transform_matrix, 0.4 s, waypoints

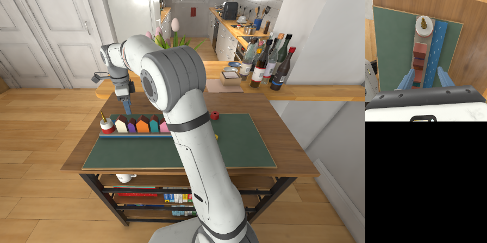R 598 217 145, 0 0 -100, 100 0 0, 59. Base. Head -15 42. Camera 4 128 553, 72 -19 -67, -26 -97 0
matrix: 0.001 1.000 0.003 0.598 1.000 -0.001 0.004 0.217 0.004 0.003 -1.000 0.145; gripper: 0.059
base: 0.000 0.000 0.000
head: -0.263 0.732

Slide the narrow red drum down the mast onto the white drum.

matrix: 0.002 1.000 0.002 0.591 1.000 -0.002 -0.002 0.063 -0.002 0.002 -1.000 0.139; gripper: 0.069
